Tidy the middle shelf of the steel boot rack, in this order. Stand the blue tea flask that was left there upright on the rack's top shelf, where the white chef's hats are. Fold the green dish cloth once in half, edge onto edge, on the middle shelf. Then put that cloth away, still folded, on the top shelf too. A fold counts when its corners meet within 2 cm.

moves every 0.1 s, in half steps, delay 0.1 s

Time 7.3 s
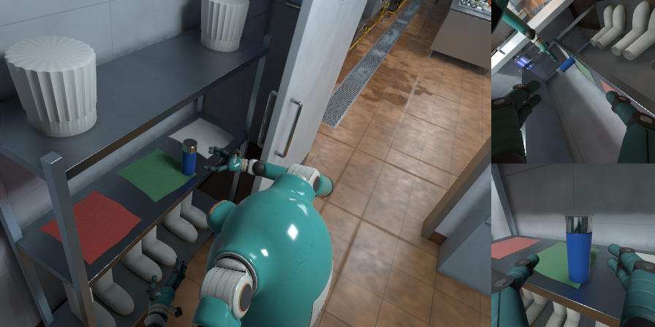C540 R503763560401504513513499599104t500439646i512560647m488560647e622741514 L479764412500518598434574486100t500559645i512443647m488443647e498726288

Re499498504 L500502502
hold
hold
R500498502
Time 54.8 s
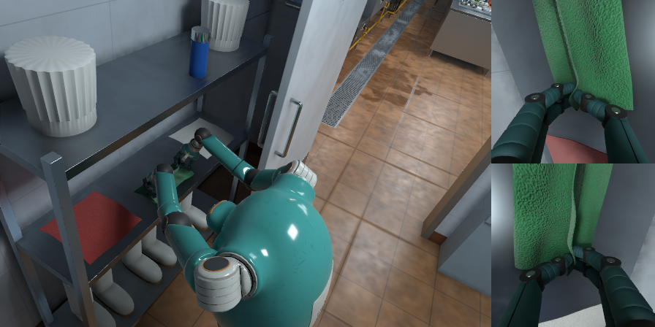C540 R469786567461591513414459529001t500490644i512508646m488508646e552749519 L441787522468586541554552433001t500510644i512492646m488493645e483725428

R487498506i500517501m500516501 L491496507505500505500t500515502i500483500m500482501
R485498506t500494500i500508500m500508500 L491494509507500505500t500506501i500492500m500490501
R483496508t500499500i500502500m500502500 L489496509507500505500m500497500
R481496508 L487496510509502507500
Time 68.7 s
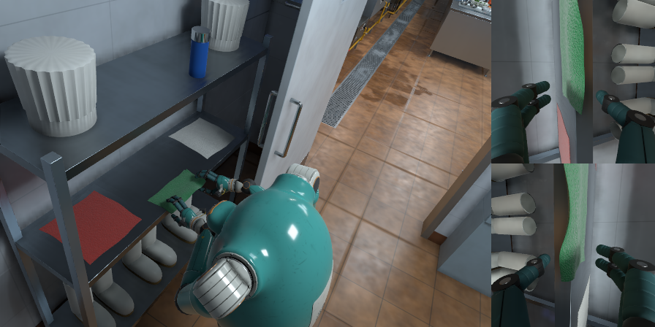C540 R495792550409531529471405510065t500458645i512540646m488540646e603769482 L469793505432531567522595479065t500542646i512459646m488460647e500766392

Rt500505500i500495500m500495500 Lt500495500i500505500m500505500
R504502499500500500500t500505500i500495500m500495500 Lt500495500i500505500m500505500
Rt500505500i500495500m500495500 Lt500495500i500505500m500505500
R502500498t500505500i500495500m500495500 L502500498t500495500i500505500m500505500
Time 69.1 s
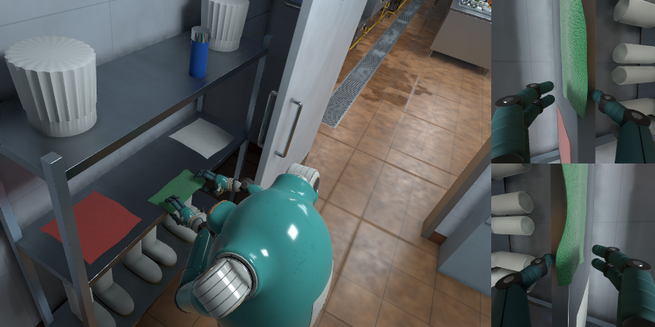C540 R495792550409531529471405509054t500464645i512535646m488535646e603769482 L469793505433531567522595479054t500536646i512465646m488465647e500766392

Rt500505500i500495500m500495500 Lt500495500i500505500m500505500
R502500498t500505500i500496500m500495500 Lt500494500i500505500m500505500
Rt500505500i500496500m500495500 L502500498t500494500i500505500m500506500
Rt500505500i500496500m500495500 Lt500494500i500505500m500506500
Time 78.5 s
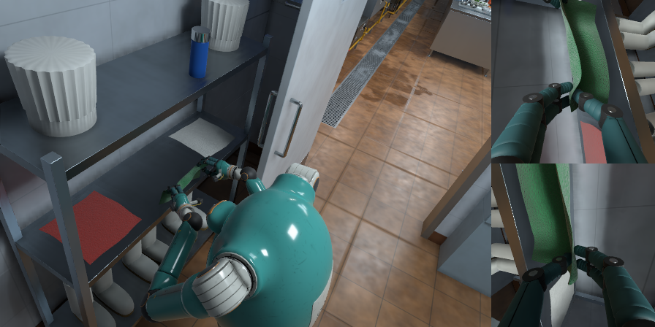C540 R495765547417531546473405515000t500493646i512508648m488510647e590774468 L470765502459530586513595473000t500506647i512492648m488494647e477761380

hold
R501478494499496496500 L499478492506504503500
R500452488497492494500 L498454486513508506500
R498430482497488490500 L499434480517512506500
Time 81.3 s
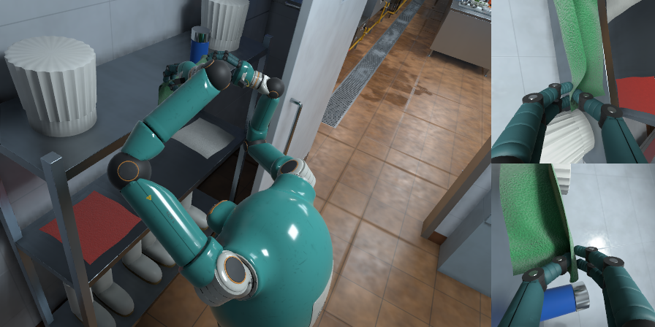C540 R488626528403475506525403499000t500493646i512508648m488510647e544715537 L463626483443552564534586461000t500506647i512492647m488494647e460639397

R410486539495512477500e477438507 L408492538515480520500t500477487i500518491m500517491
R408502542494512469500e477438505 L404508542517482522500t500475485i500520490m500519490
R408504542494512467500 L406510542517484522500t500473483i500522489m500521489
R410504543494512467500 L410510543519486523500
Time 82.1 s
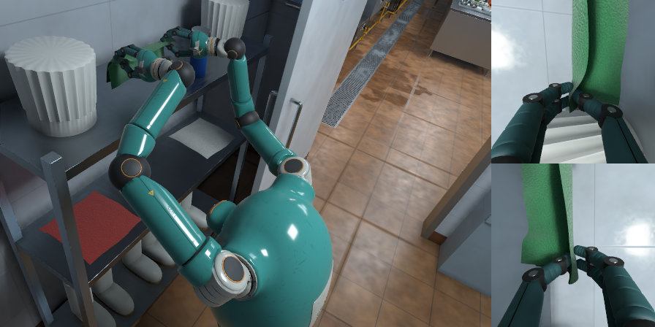C540 R448627544405520522481402505000t500493646i512508648m488510647e531685535 L423627500417517553514598490000t500506646i512492647m488494647e456649403

R453524522495506475500 L451526520509490509500
R485538506496500481500 L483538504500494498500
R515546492498496488500 L509546489494498487500
R532552486499494492500 L527548481492500483500
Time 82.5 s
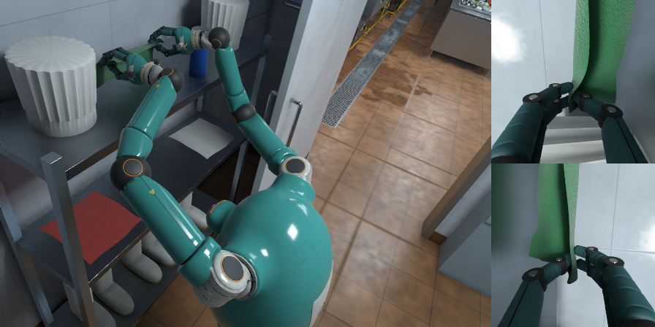C540 R443634545408533523468406507000t500493646i512508648m488510647e529682533 L418635501415517549515598491000t500506646i512493647m488494647e455653405

R537550483499494492500 L531548480490498483500
R537550483497492492500 L533546480488498482500
R537546483497490492500 L533544478490500483500
R539544481499488492500 L535540476492500483500e493502491
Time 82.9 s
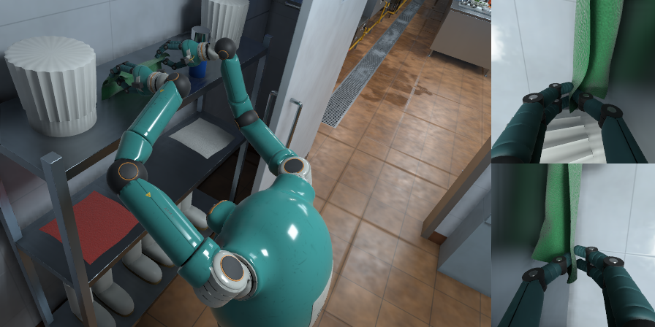C540 R450644541409537517463407506000t500493646i512509648m488510647e534690536 L425644497418531548527595485000t500506646i512493647m488494647e453655403

R543538479499488492500 L538536475492500485500e495498491
R545532478499486492500 L542530475491498489500
R545528478497486490500 L542528473493498489500
R545526480497484490500 L542524475493500489500
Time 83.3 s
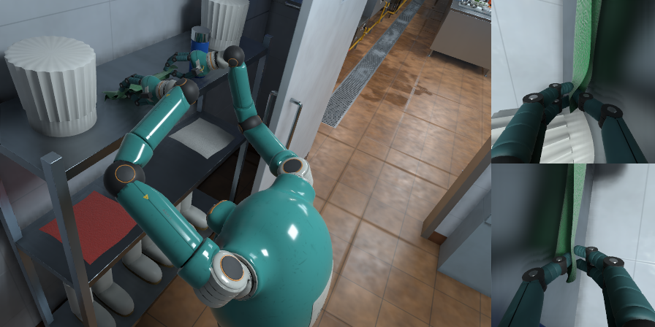C540 R459650536410542509458409503000t500493646i512509648m488510647e538695538 L434651492421540545535591480000t500506646i512493647m488494647e453655402

R543524479499484492500e538508517 L538522475495500491500
R537520483501488494500e544504518 L531518480495500491500
R530516488499492494500e534500515 L524514485
R517508492499494496500e519498507 L513508492
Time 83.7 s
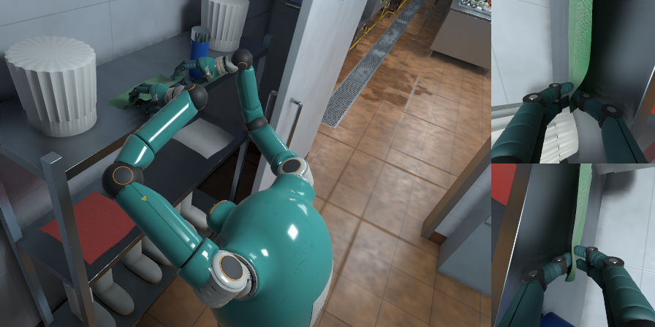C540 R466654533411546501454411500000t500493646i512509648m488510647e545696541 L441654488423546545540589477000t500506646i512493647m488494647e452655402

hold
hold
hold
hold
hold
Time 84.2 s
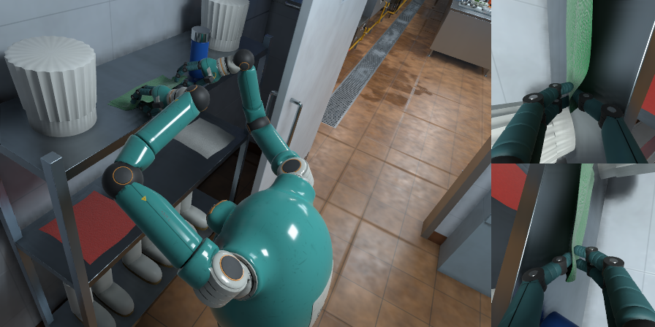C540 R467654532411547500453411500000t500493646i512509648m488510647e546696541 L442655488423546544540589477000t500506646i512493647m488494647e452655402

Rt500525486i500479490m500481491 Lt500475485i500520490m500519490
Rt500513492i500489494m500489495 Lt500487491i500510494m500509494
Rt500497497i500502497m500502498 Lt500504497i500496498m500495498
Rt500488499i500509499m500508500 Lt500513499i500490500m500488500
Rt500487500i500510499m500509500 Lt500514500i500488501m500487501
hold
Rt500496500i500503500 L502502500i500496500m500496500
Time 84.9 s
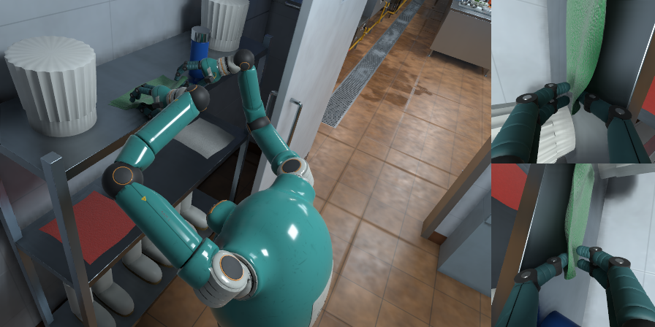C540 R467655532412547500453412500017t500482645i512517646m488516646e546696542 L441655488423546544540589477016t500516645i512484647m488484647e452655401

R500502500m500501500
Li500501500
L502504502500500500500
Lt500502501
hold
R502502500t500499501
R504502499500496502500 L506502501
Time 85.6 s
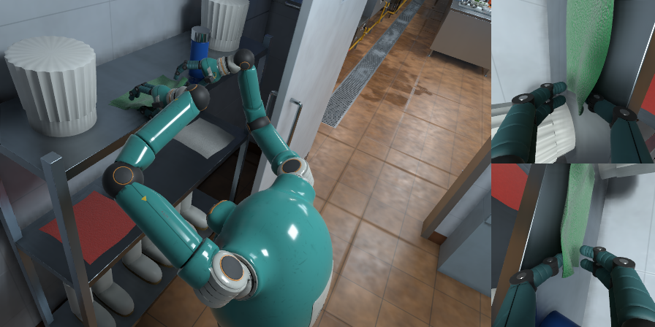C540 R467655532412547500453412499020t500481645i512518646m488518646e546696542 L442655487423547544541588477022t500520646i512482647m488482646e452655402

R509502495500494502500 L510502497501500504500
R513502494500490502500e513504506 L515502494503500506500e499492492
R517500492500488502500e521504507 L517502492503502506500t500501500e500486488
R517500490500488502500e523502507 L519502490503502506500t500501500e500484488
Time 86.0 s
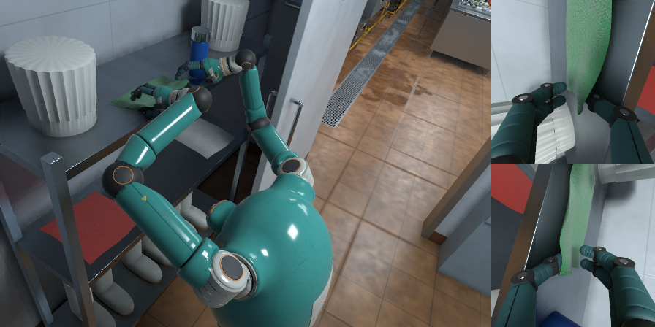C540 R469655531411546495454411497020t500481646i512518646m488518646e549697542 L444655486422544544539590478021t500520646i512482647m488482646e452653400

R517498490500488502500e521502507 L519502490505500507500t500501500e504484488
R517500490500488502500 L517502490505500507500e503484490
R517492490500490502500 L519496490503500506500e508478489
R517482490500494498500 L520482488503500506500e514466486
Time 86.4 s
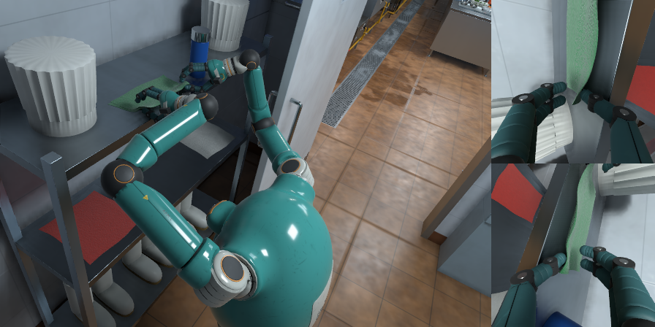C540 R473654529411545487456411494021t500481646i512518646m488518646e552697543 L448655484420539546534592481021t500520646i512482647m488482646e453649398

R520468488 L520468488503500506500t500499500e518456482
R520458488501502494500e515448506 L520458488503500506500t500499500e522454483
R517456490501504492500e521438507 L515456490503500504500e518466488
R515456492501506494500e518442502 L515458492e515476492
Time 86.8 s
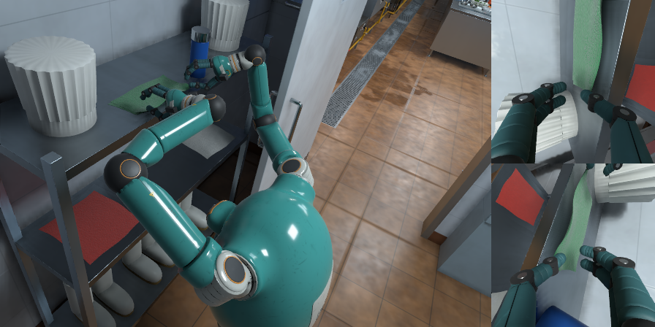C540 R477647527413547487453412493021t500480646i512518646m488518646e554687544 L452647482418534547530594483021t500519646i512482647m488482646e457640395

R509474495e512462500 L509474495500500502500
R504486499e510480501 L504484499
hold
hold
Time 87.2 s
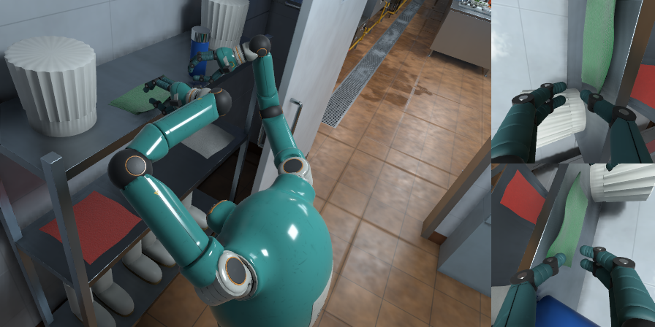C540 R479642526414549489451413493021t500480646i512518646m488518646e556682544 L453642481418533547529594484020t500519646i512482647m488482646e458639395

hold
R500498498
L500502498
R503498492500504502500 L503498494502500502500
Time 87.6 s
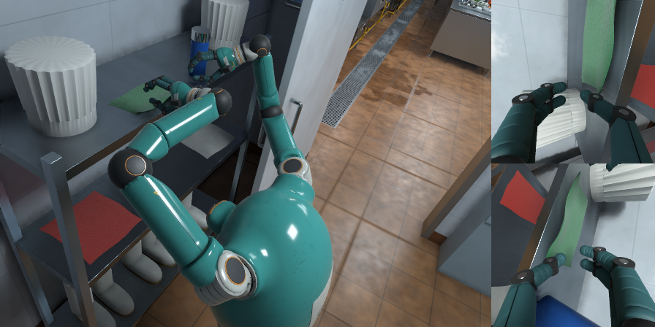C540 R479642526414549489451413493021t500480646i512518646m488518646e556682544 L454642481418533547528594484020t500519646i512482647m488482646e459639395

R506494485499510504500 L508494487503500504500e504486484
R512488473501514508500 L513490478505500507500e511472475
R517484464501518510500 L518486470507500511500e515464466
R519484460501520510500 L520486468507500511500e516466468
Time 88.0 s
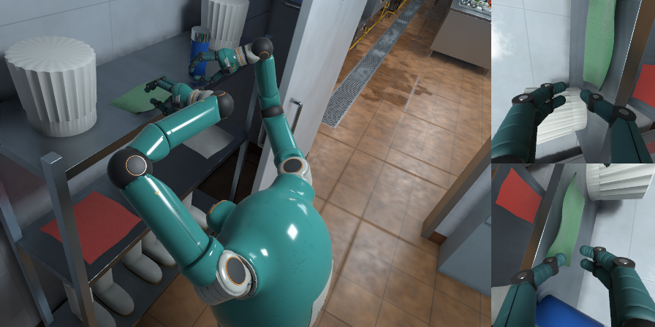C540 R481640522411545496455411497021t500480646i512518646m488518646e557681545 L456641478417528548524596486020t500519646i512482647m488481646e460634390

R519480460500522512500 L521482466507500511500e514470468
R519480460500522512500e514468498 L519484466507500511500e514472468
R517482462500520512500e527462497 L518486468507500511500e518470468
R516484468501516510500e523464495 L518486474507500511500e518476474
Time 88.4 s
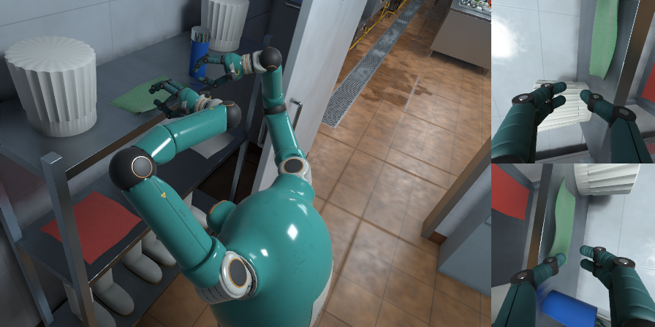C540 R485636513408538510462407504021t500480646i512518646m488518646e561674544 L460637470415518549516598491020t500519646i512482647m488481646e464628383

R513488476501512508500 L515490480505500509500
R506494487499508504500 L506496489
hold
hold
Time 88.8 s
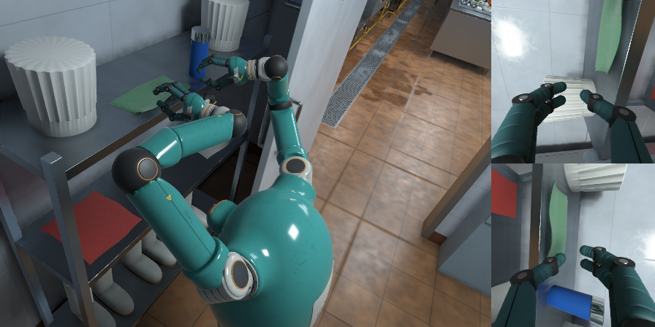C540 R487633509407534518467406506021t500480646i512518646m488518646e562670543 L462635467414512549511599494020t500519646i512482647m488481646e465626381

hold
hold
hold
hold
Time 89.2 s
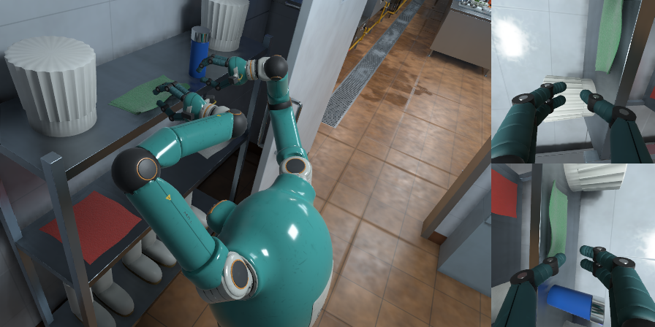C540 R487633509407534518467406506021t500480646i512518646m488518646e562670543 L462635467414512549511599494020t500519646i512482647m488481646e465626381

R498500500
L500498500
L500498500
hold
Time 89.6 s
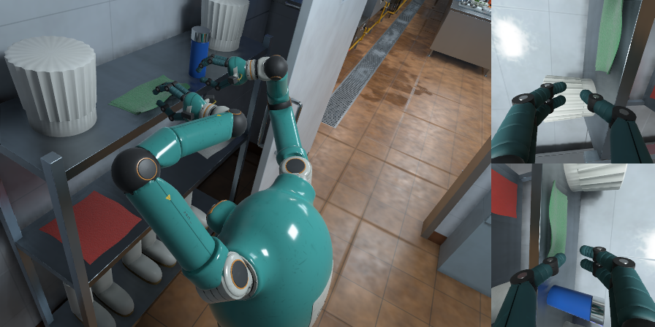C540 R487633509407534518467406506021t500480646i512518646m488518646e561670543 L462635467414512549511599494020t500519646i512482647m488481646e465626381

hold
hold
hold
hold
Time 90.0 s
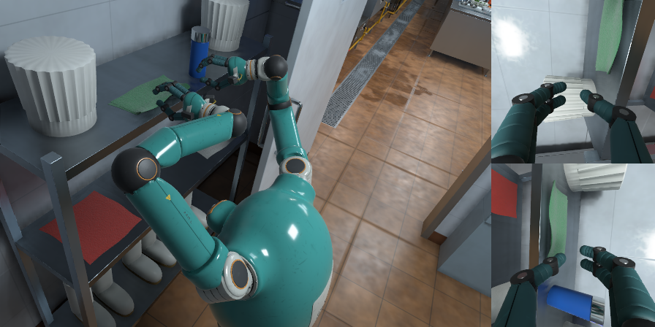C540 R487633509407534518467406506021t500480646i512518646m488518646e561670543 L462635467414512549511599494020t500519646i512482647m488481646e465626381

hold
hold
hold
hold
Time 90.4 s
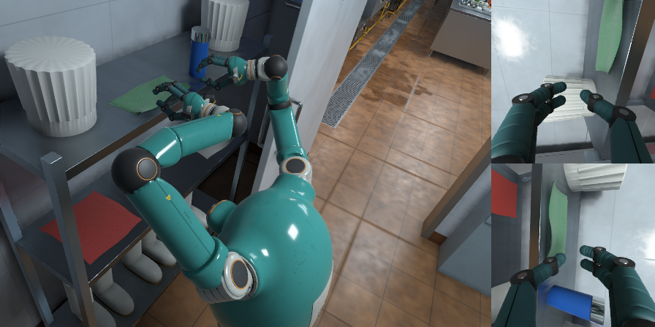C540 R487633509407534518467406506021t500480646i512518646m488518646e561670543 L462635467414512549511599494020t500519646i512482647m488481646e465626381

done
